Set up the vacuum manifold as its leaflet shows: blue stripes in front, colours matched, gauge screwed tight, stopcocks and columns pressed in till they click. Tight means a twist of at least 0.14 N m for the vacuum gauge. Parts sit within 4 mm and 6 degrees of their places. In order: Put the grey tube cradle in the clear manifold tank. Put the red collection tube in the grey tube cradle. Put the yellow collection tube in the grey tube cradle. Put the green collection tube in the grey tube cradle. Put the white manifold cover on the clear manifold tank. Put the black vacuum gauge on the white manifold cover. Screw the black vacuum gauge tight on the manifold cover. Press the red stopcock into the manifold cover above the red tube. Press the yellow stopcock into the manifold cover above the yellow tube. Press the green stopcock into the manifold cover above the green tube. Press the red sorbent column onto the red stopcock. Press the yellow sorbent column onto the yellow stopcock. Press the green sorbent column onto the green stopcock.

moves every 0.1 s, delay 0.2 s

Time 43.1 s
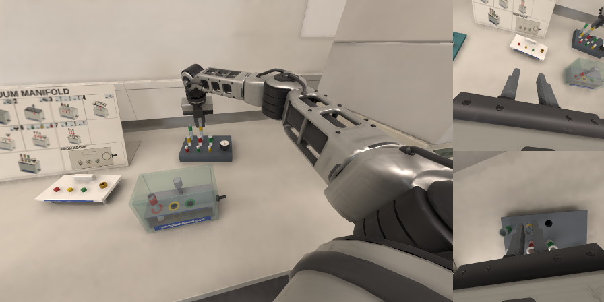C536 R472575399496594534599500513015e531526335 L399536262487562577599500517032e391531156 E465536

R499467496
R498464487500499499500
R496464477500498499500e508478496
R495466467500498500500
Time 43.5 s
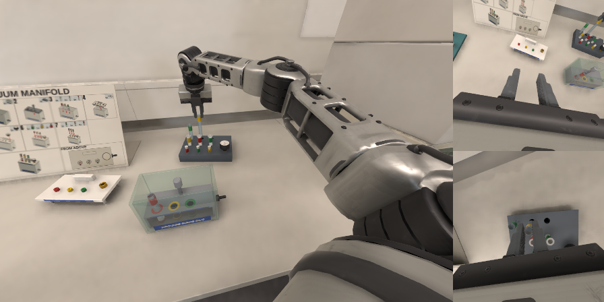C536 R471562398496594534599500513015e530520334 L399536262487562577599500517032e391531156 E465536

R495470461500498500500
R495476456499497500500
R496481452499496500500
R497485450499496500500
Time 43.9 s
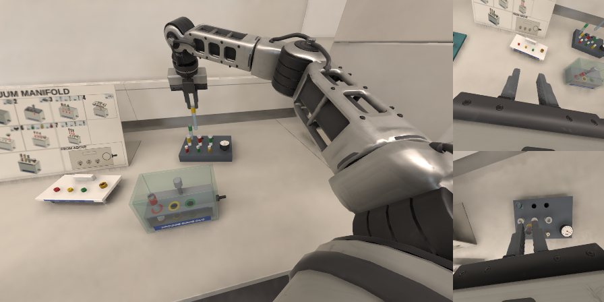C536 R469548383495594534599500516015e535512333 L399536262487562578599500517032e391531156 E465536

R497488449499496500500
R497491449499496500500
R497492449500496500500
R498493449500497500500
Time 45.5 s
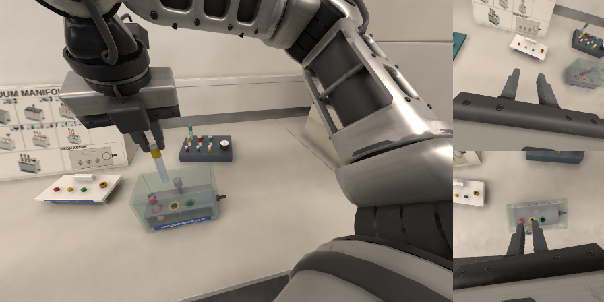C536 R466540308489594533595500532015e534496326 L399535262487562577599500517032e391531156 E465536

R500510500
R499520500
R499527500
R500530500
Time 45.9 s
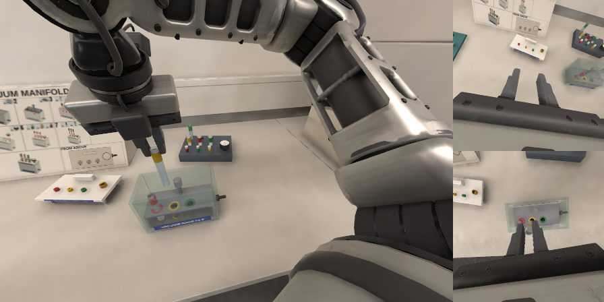C536 R466544308489594533595500532015e534497326 L399535262487562578599500517032e391531156 E465536

R500532500
R500530500e498510505
R500526500e498508503
R500523500
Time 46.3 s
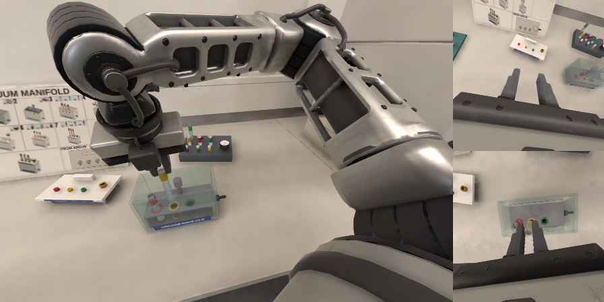C536 R466556308489594533595500532015e532502329 L399535262487562577599500517032e391531156 E465536

R500522500
R500522500
R500521500
R500517499
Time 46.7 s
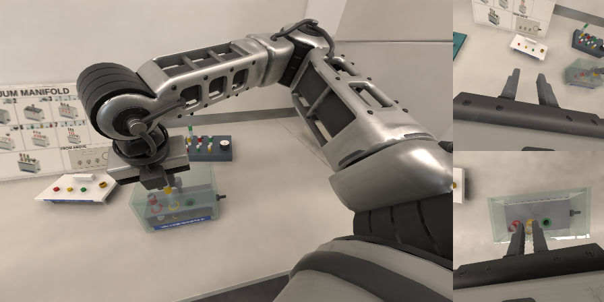C536 R466566308489594533595500532015e531506330 L399535262487562578599500517032e391531156 E465536

R500510500
hold
hold
hold
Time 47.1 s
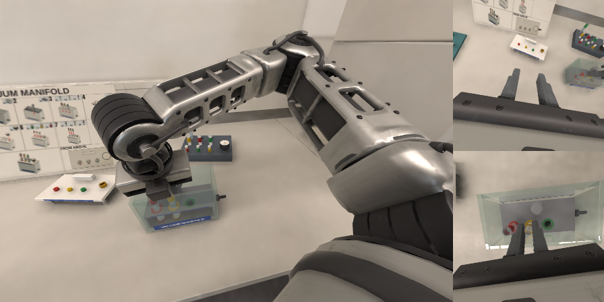C536 R466573308489594533595500532015e530510331 L399535262487562578599500517032e391531156 E465536

R500500500500500500515
R500500500500500500508
hold
hold
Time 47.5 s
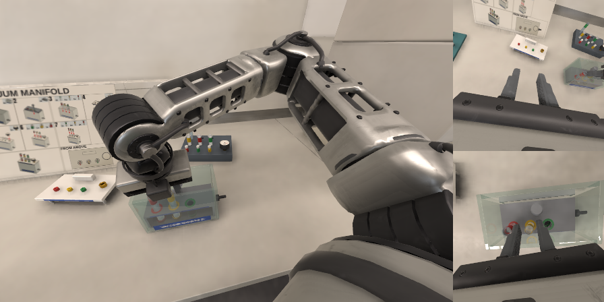C536 R466573308489594533595500532030e530510332 L399535262487562578599500517032e391531156 E465536

R501494498
R502485495
R502477498500501500500
R501474509500502500500
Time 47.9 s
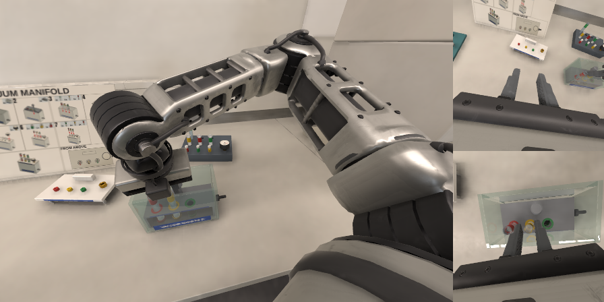C536 R466571307489594533595500532023e530509331 L399535262487562577599500517032e391531156 E465536

R500475525501504501500
R498480540502506501500
R497484550502507500500e516499502
R496488553502506500500e512499501
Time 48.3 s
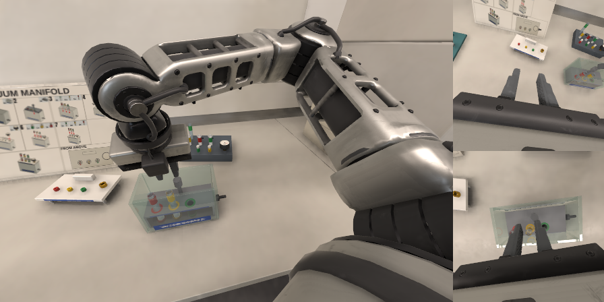C536 R467560314490593534596501528023e534506331 L399535262487562578599500517032e391531156 E465536

R495491554502506501509
R495494554502505501500
R495496554502505500500
R495499553502505500500
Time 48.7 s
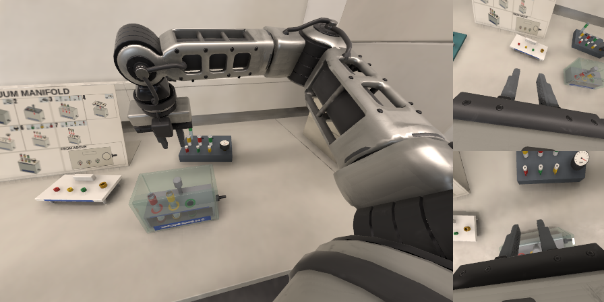C536 R465556336493593537598500519032e539506331 L399535262487562578599500517032e391531156 E465536

R494501553502505500500
R494503554503505500500
R494506554503505501500
R495507553503505501500
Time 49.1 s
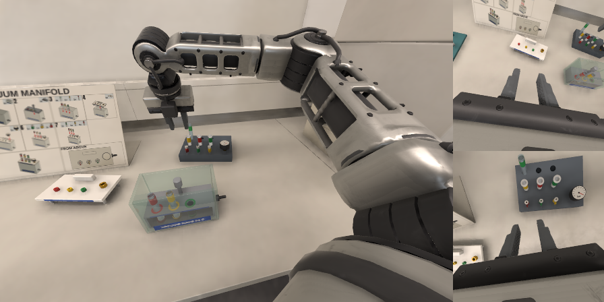C536 R463555360496592539599500511032e538509332 L399535262487562577599500517032e391531156 E465536

R495509552502505500500
R495510550503506500500
R496511541503505500500
R497512528
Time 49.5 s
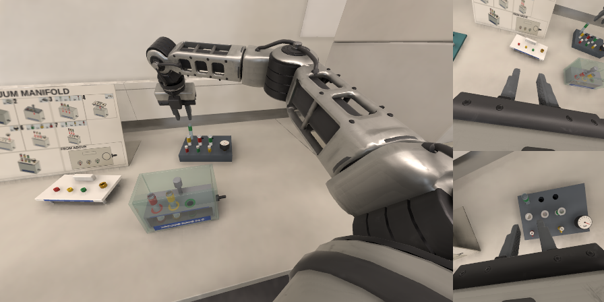C536 R461558383499591542600499503032e530513333 L399535262486562577599500517032e391531156 E465536

R498510515
R498505505
hold
hold
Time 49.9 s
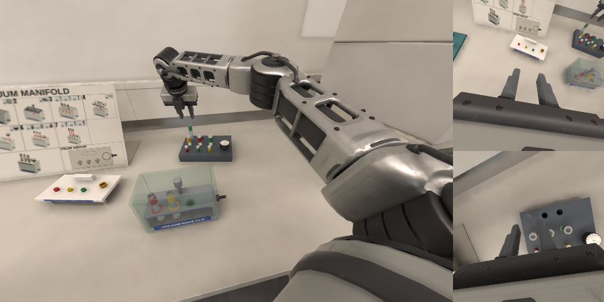C536 R461563393501590544600499500032e522518332 L399535262487562577599500517032e391531156 E465536

hold
hold
R500508505500501501500
R501516509
R501522511
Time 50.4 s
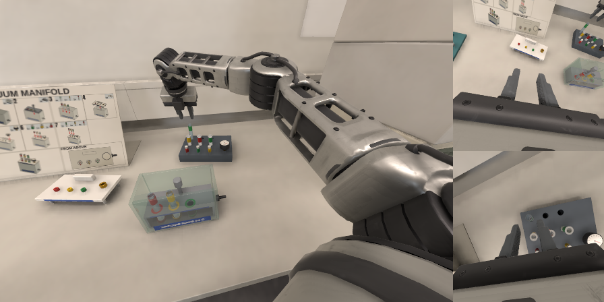C536 R460563393500590544600500500032e522518332 L399535262487562578599500517032e391531156 E465536

R500521511
R500519509
R500515508
R500509505
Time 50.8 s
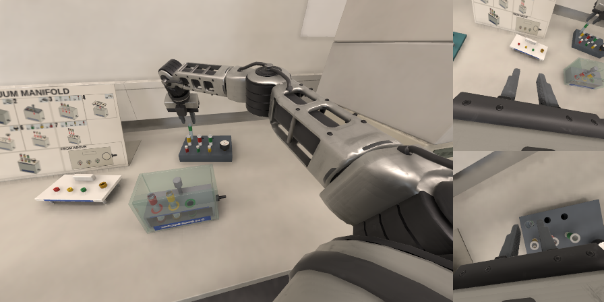C536 R461571397500590544600500499032e520523332 L399535262487562577599500517032e391531156 E465536

hold
hold
R500500500500500500468
hold
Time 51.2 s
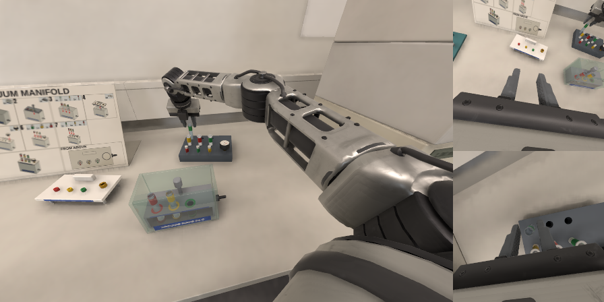C536 R461575399500590544600500499032e519525332 L399535262487562577599500517032e391531156 E465536

hold
hold
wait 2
R500490500
R500480499
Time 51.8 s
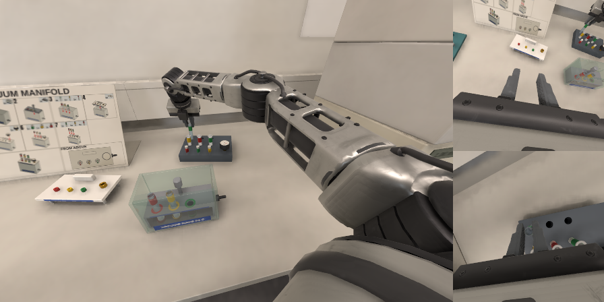C536 R461575399500590544600500499015e518525332 L399535262487562578599500517032e391531156 E465536

R501471498
R502467495
R504464487500498500500
R507464477500497500500
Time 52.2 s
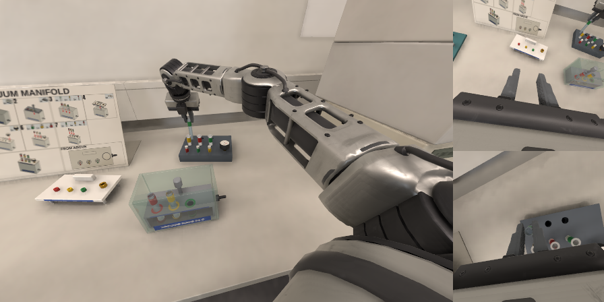C536 R461568399500590544600500499015e518522332 L399535262487562578599500517032e391531156 E465536

R509465469500496500500e530475501
R510467463499496500500
R510472458499496500500
R508476455500496500500
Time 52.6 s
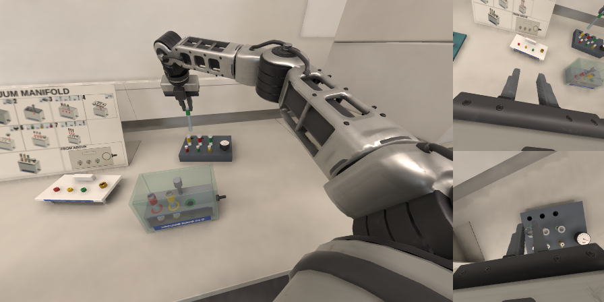C536 R463552390498590544600501504015e527512332 L399535262487562578599500517032e391531156 E465536

R507481453500497499500
R506485451499497499500
R506489450499496500500
R507491450499496500500
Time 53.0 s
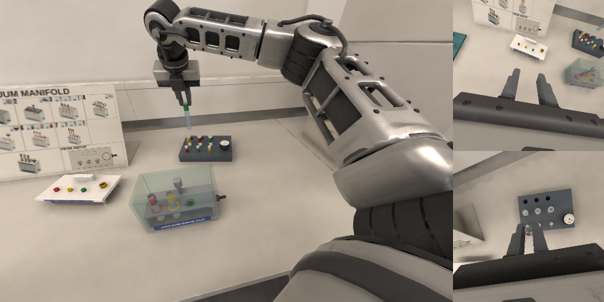C536 R467541371495589545600501509015e538505331 L399536262487562578599500517032e391531156 E465536

R507492449499497500500
R507494448499497500500e507488494
R507496448
R508498449499498499500
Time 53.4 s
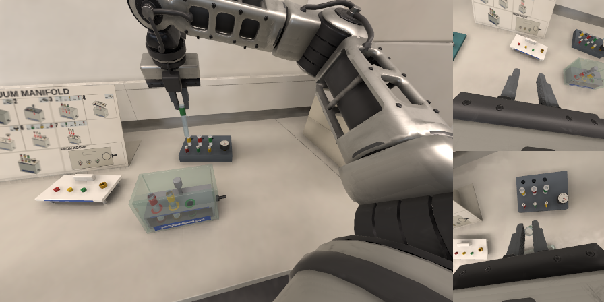C536 R470537350493589544599501515015e544502329 L399536262487562577599500517032e391531156 E465536

R509500449
R509501449499499500500
R508503452499499500500
R507506459
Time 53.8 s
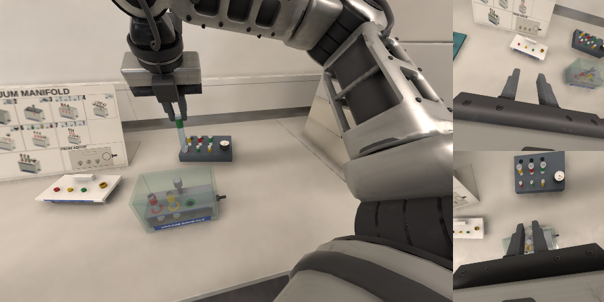C536 R473536328492590544598500518015e545497327 L399536262487562577599500517032e391531156 E465536

R504511473
R501514487
R500510496
R500504499500499500500
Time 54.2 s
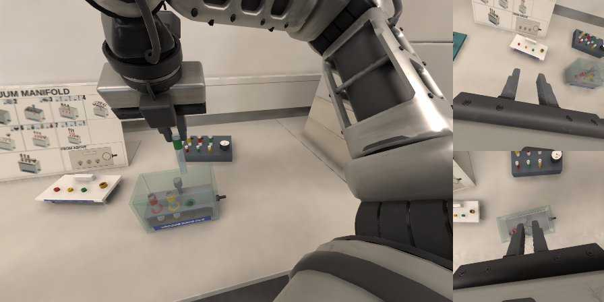C536 R476538311491590544598501519015e542493325 L399536262487562578599500517032e391531156 E465536

hold
hold
R500509501e500501500
R500519501e499504502
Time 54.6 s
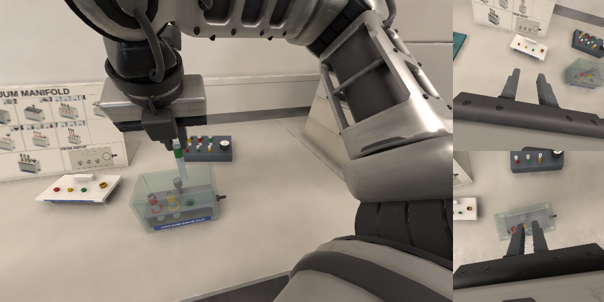C536 R476541310491590543598500519015e542494325 L399536262487562578599500517032e391531156 E465536

R500527500
R500530500
R500532500
R500530500
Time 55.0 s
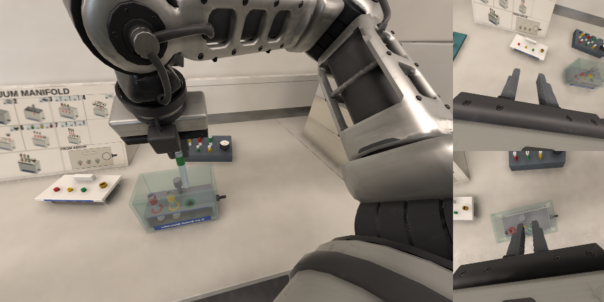C536 R476548310491590543598500519015e541496326 L399535262487562578599500517032e391531156 E465536

R500526500
R499522500
R500522500
R500523500
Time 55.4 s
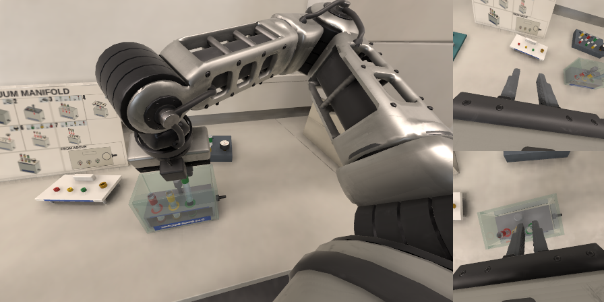C536 R476560310491590543598500519015e538501329 L399535262487562578599500517032e391531156 E465536

R500521500
R500517499
R500510499
Re499498499
